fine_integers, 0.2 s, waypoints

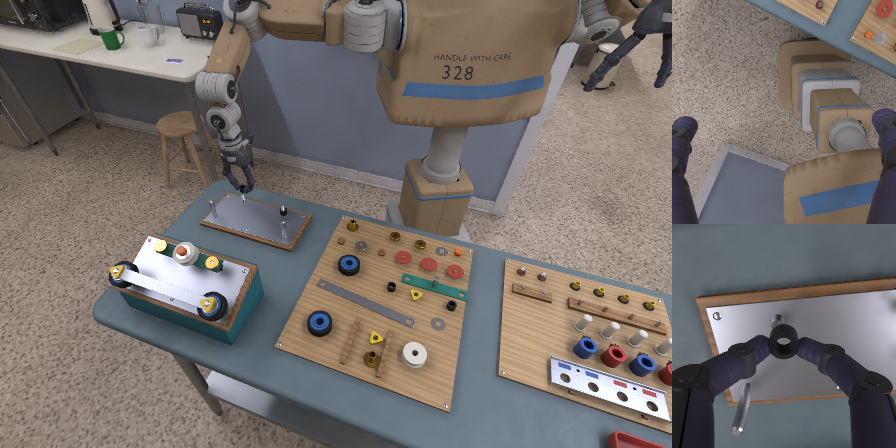R 51 -631 960, 0 1 -100, 57 82 0, 15, tips 0 -17 146, 0 15 146. L 282 200 1341, 0 0 -100, 0 -100 0, 126, tips 0 75 146, 0 -74 147. Base. Camera 915 -449 1653, -70 8 -71, 11 99 0
5126,-63135,96001,-9435,-29904,-69,1550,0,-1670,14576,0,1540,14618,28234,20028,134095,31410,22,-22,12610,0,7456,14602,0,-7403,14656,0,0,0

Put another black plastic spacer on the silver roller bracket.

4856,-63764,95161,-9443,-29929,19,57,0,-877,14280,0,591,14267,28200,20042,134086,31414,21,-18,12610,0,7456,14602,0,-7403,14656,1,0,1
